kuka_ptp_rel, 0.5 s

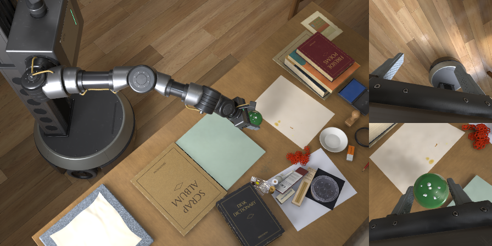R joints 97 -6 124 33 46 1 41, 860 -275 816, 66 13 -74, 19 -98 0, 69. L joints 124 39 -122 84 -84 27 129, 564 386 902, 0 0 -100, 0 -100 0, 110. Torso joints 544. Camera 650 -1066 2364, -4 44 -90, 100 3 -3

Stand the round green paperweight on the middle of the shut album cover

R: PTP_REL {A1 1.85, A2 -3.21, A3 -1.67, A4 9.69, A5 0.07, A6 -4.91, A7 -1.82}
R: GRIP(54.8)
L: PTP_REL {A1 0.08, A2 0.19, A3 0.04, A4 0.22, A5 0.01, A6 -0.06, A7 0.05}
